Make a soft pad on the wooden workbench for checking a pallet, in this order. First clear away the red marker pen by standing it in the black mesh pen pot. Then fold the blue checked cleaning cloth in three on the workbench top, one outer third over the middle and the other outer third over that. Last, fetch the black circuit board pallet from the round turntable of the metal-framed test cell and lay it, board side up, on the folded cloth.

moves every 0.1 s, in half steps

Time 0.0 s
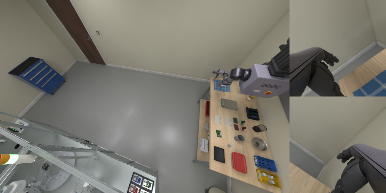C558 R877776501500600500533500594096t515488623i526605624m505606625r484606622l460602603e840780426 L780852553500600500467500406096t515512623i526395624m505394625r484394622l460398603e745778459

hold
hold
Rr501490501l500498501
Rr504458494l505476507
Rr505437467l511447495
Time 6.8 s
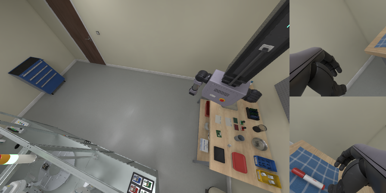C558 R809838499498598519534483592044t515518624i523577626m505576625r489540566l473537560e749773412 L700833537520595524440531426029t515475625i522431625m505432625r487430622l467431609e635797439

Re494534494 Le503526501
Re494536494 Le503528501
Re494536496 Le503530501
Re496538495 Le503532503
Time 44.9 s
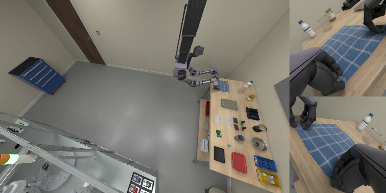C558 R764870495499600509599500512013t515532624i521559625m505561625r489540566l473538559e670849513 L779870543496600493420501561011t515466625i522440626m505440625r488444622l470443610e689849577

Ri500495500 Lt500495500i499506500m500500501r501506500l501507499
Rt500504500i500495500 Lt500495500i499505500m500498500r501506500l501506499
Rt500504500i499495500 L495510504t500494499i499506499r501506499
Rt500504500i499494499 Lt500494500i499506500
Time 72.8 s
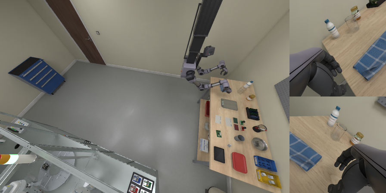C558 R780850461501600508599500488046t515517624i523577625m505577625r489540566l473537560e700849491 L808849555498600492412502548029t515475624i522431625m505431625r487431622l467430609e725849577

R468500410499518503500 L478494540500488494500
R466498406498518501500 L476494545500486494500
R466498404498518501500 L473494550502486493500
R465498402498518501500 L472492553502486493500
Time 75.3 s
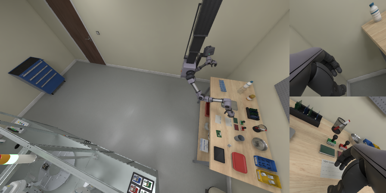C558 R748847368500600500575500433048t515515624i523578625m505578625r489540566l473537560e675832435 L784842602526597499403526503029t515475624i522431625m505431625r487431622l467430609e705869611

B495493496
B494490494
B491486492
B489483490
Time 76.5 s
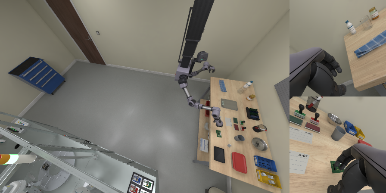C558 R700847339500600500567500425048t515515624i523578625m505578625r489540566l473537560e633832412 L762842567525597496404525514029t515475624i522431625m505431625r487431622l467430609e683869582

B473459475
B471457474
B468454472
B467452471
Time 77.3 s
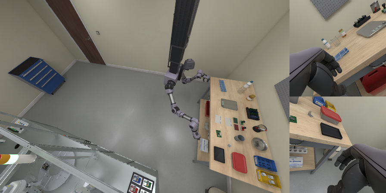C558 R616847302500600500552500415048t515515624i523578625m505578625r489540566l473537560e567832388 L719842515524597492408525531029t515475624i522431625m505431625r487431622l467430609e646869547

B461444466
B460442464
B459441464
B458441464
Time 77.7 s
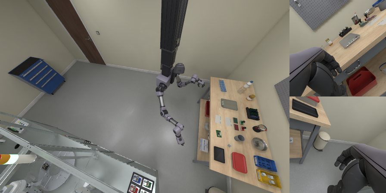C558 R565847288500600500542500409048t515515624i523578625m505578625r489540566l473537560e524832379 L690842489523597489412525541029t515475624i522431625m505431625r487431622l467430609e620869528

B458441464
B458439462
B457438462
B456437462
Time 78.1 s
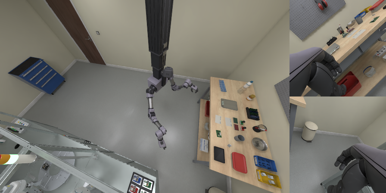C558 R509847280500600500532500405048t515515624i523578625m505578625r489540566l473537560e479832374 L656842465522597487417525550029t515475624i522431625m505431625r487431622l467430609e591869512

B457438462
B456437461
B456438462
B457439463
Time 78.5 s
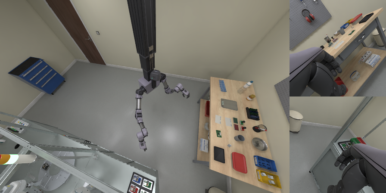C558 R451847278500600500521500402048t515515624i523578625m505578625r489540566l473537560e432832375 L618842444520597484424525559029t515475624i522431625m505431625r487431622l467430609e560869498

B458439462
B459440463
B458439463
B458440464
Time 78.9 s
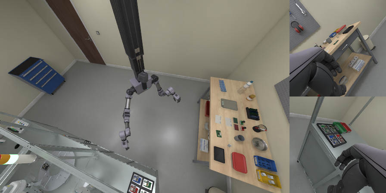C558 R395847282500600500509500400048t515515624i523578625m505578625r489540566l473537560e387832380 L580842428518597482431525568029t515475624i522431625m505431625r487431622l467430609e527869489

B459442465
B461444465
B462445466
B462445466
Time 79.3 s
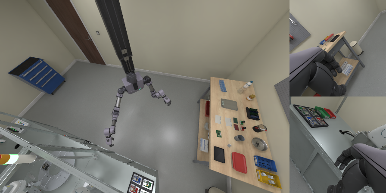C558 R343847292500600500499500400048t515515624i523578625m505578625r489540566l473537560e345832391 L542842418516597480439525575029t515475624i522431625m505431625r487431622l467430609e497869483

B463446468
B465448469
B466450470
B468454471
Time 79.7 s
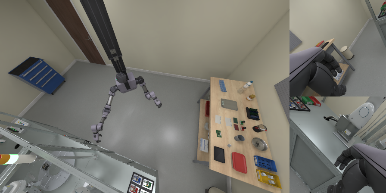C558 R296847305500600500489500401048t515515624i523578625m505578625r489540566l473537560e309832403 L507843412514597479446525580029t515475624i522431625m505431625r487431622l467430609e468869481

B469455472
B470456473
B473460476
B474462477
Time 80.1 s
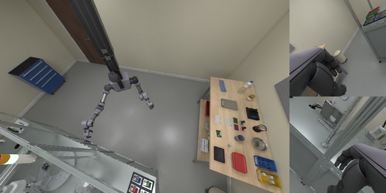C558 R258847321500600500481500402048t515515624i523578625m505578625r489540566l473537560e279832417 L477843409512597478453525584029t515475624i522431625m505431625r487431622l467430609e445869482

B476464479
B478467480
B480470482
B482473483
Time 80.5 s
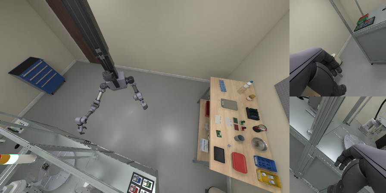C558 R231847334500600500475500403048t515515624i523578625m505578625r489540566l473537560e257832429 L455842409511597477458525587029t515475624i522431625m505431625r487431622l467430609e426869483

B484476485
B485478487
B487481489
B490485491
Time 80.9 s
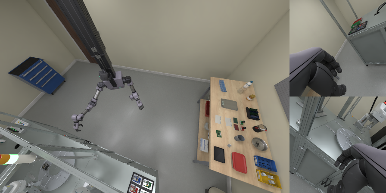C558 R213847344500600500471500404048t515515624i523578625m505578625r489540566l473537560e243832438 L440843410510597477462525589029t515475624i522431625m505431625r487431622l467430609e414869485

B492488493
B494491494
B496494496
hold
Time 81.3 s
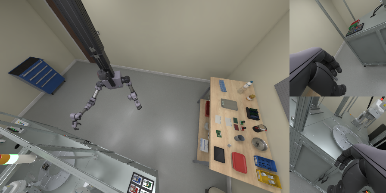C558 R205847348500600500469500405048t515515624i523578625m505578625r489540566l473537560e237832442 L433843410510597476463525589029t515475624i522431625m505431625r487431622l467430609e409869486

hold
hold
hold
hold
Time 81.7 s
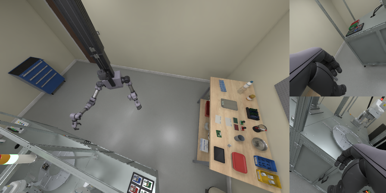C558 R206847348500600500469500405048t515515624i523578625m505578625r489540566l473537560e237832442 L434842410510597476463526589029t515475624i522431625m505431625r487431622l467430609e409869486

hold
hold
hold
B501498500
B505495500
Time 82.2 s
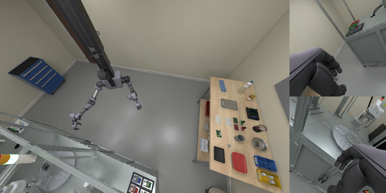C558 R205848348500600500469500405048t515515624i523578625m505578625r489540566l473537560e237832441 L433842410510597476463525589029t515475624i522431625m505431625r487431622l467430609e409869486

B509490500
B514484499
B518478499
B522474499
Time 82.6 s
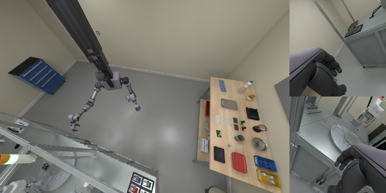C558 R199848342500600500469500405048t515515624i523578625m505578625r489540566l473537560e231832435 L428842404510597476463525590029t515475624i522431625m505431625r487431622l467430609e404869480

B526469500
B530465500
B533462499
B536459498
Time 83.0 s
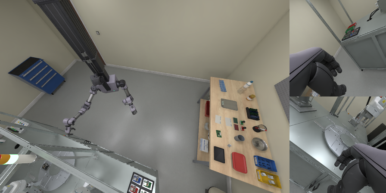C558 R186847328500600500469500405048t515515624i523578625m505578625r489540566l473537560e218832421 L414842389509597476464525590029t515475624i522431625m505431625r487431622l467430609e390869465

B538456499
B541452499
B543450499
B545447499
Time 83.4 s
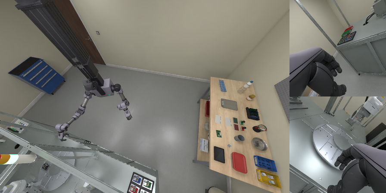C558 R167848309500600500469500405048t515515624i523578625m505578625r489540566l473537560e199832401 L395842369509597476464525590029t515475624i522431625m505431625r487431622l467430609e372869445

B545447499
B546446498
B546446498
B547445499
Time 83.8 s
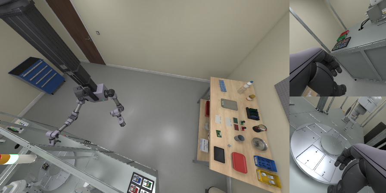C558 R145847286500600500468500405048t515515624i523578625m505578625r489540566l473537560e178832379 L374842345509597476464525590029t515475624i522431625m505431625r487431622l467430609e351869422

B548444499
B547446499
B545447498
B543449499
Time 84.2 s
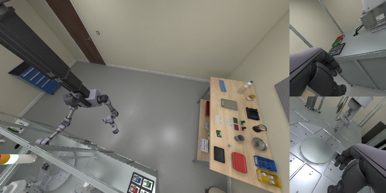C558 R126847266500600500468500405048t515515624i523578625m505578625r489540566l473537560e156832357 L355842325509597476465525590029t515475624i522431625m505431625r487431622l467430609e329869398

B541452499
B539455499
B537457499
B533461499
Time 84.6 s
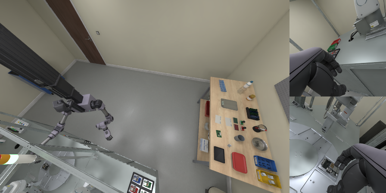C558 R107847247500600500468500405048t515515624i523578625m505578625r489540566l473537560e138832338 L336842305509597476465525590029t515475624i522431625m505431625r487431622l467430609e311869379

B530465499
B526469499
B523473499
B518478499
